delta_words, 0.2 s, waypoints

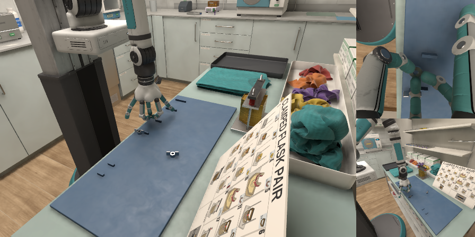R -127 456 723, 0 100 0, 24 0 -97, 16, tips 0 -15 133, 96 -31 143, 10 13 133, -10 13 133, -93 -30 144. Base. Camera 496, -2 54 84, 100 4 0

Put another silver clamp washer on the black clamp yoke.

R up 9 close 15t500506496i503499498m496494495r504495496l499500500 B501500500
